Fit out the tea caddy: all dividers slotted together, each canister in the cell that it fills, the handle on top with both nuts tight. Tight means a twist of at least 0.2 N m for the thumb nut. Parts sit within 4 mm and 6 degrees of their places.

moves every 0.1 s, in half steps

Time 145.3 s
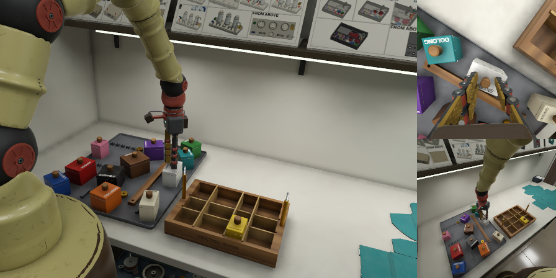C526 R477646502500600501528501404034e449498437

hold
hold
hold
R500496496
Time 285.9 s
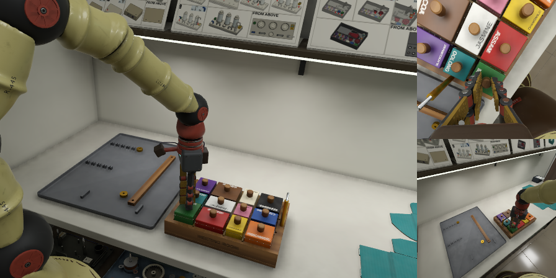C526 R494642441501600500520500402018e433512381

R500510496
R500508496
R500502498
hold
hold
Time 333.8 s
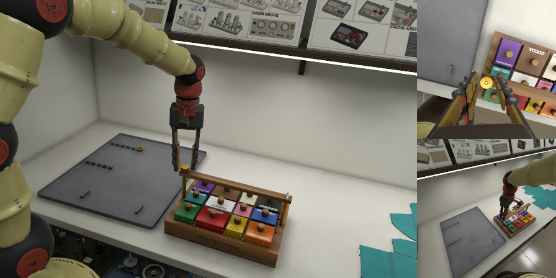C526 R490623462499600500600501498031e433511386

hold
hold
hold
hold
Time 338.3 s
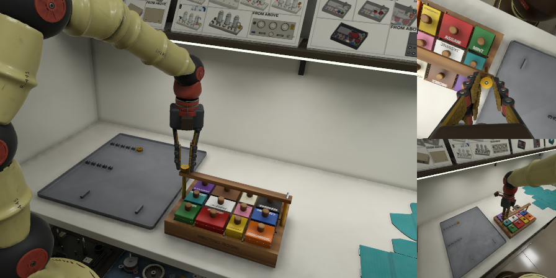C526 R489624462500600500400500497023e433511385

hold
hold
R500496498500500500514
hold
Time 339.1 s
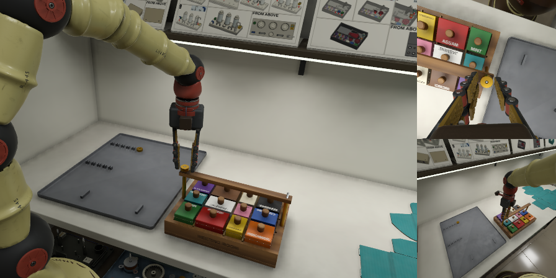C526 R490623462500600500400500502037e433511385

hold
hold
hold
hold
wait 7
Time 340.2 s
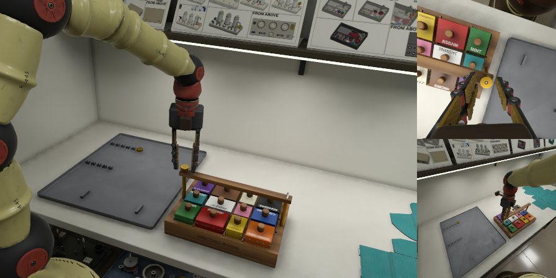C526 R489624462500600500400500502037e432511385

R500496496500486500500
R500496496500462500500
R500498498500442500500
R500498498500434500500
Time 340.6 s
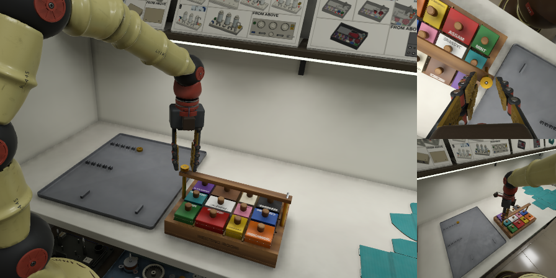C526 R489624462500600500403500474037e433511385

R500498498500432500500
R500496496502432500500
R500496496502434500500
R500496496500434500500
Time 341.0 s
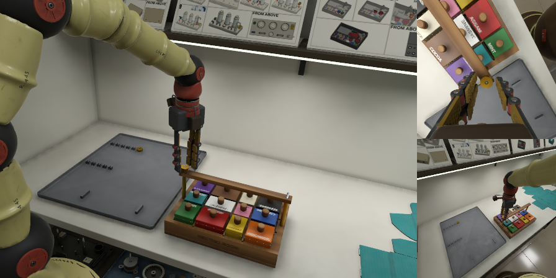C526 R490623462500600501425500434037e432511385

R500496498500434500500
R500498498500434500500
R500498498500434500500
R498498496500432500500
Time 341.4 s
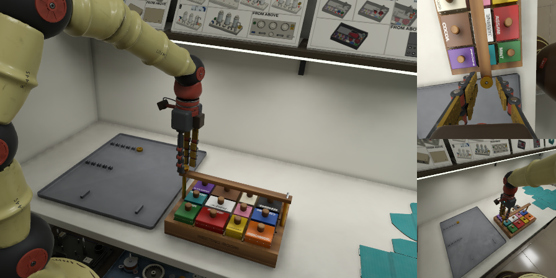C526 R490624462500600500463500407037e433511385

R498496496500432500500
R500496496500434500500
R500496498500434500500
R500498498500434500500
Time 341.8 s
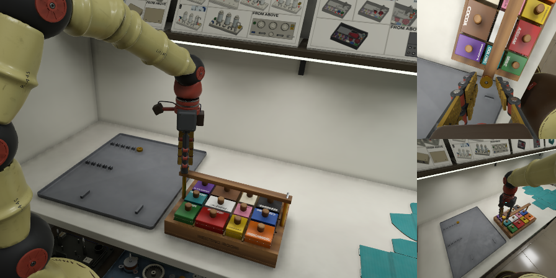C526 R490623462500600500509500400037e433511385

R500498498500434500500
R500496496500434500500
R500496496502432500500
R498496496502432500500
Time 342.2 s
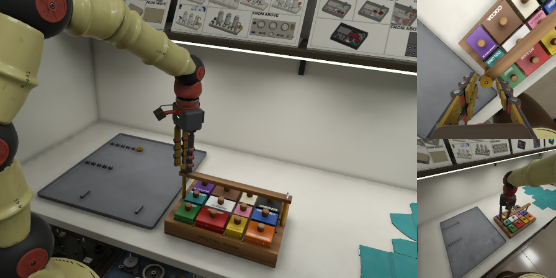C526 R490623462499600500553501415037e433511385

R498498496500434500500
R500496498500434500500
R500498498500434500500
R500496498500434500500
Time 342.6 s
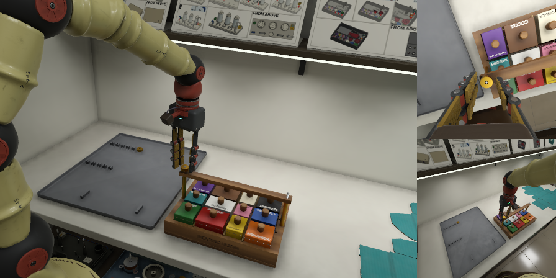C526 R490624462499600500585500447037e433511385

R500498496500434500500
R500496498500434500500
R500498498500432500500
R500496498500446500500
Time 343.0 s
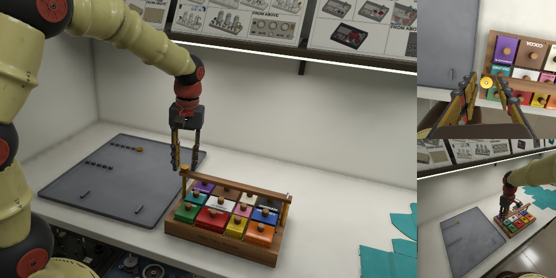C526 R490624462500600499600500491037e433511386

R500496496500472500500
hold
hold
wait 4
R498498498502500500462
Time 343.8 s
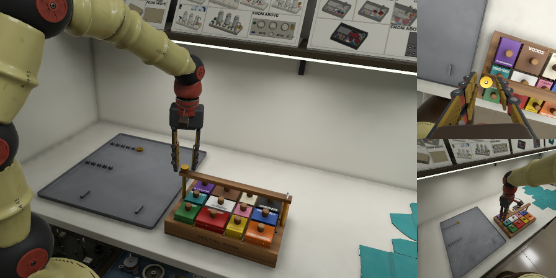C526 R490623462500600499600500498037e433511386

hold
hold
hold
hold
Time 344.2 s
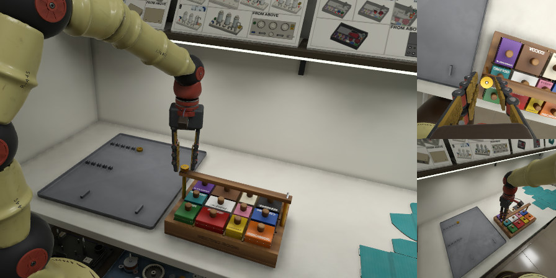C526 R489624462499600500600501498030e433511385

hold
hold
hold
hold
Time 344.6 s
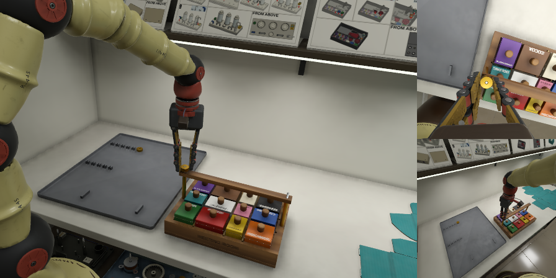C526 R490624462499600500600501498023e433511385

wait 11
R500496496
hold
hold
hold
hold
hold
R500496496500518500500
R500496496500550500500
R500496498500576500500
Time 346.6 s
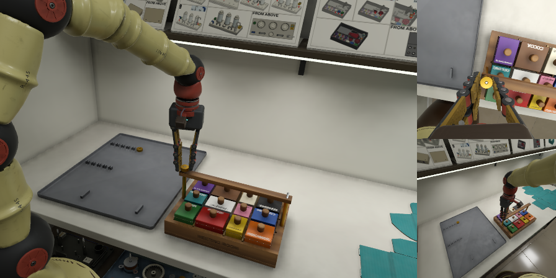C526 R490624462499600500599501484023e433511385

R500496498500584500500
R500496498500586500500
R500496498500586500500
R500496498500586500500
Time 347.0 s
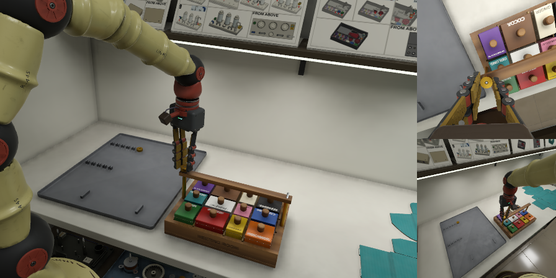C526 R490624462500600500573500431023e433511385

R500496496500586500500
R500496496500586500500
R500496496500586500500
R500496498500586500500
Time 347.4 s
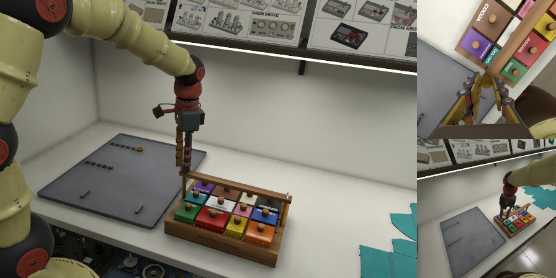C526 R490624462500600500521500402023e433511385

R500496498500586500500
R500496498500586500500
R500496498500586500500
R500496498500586500500
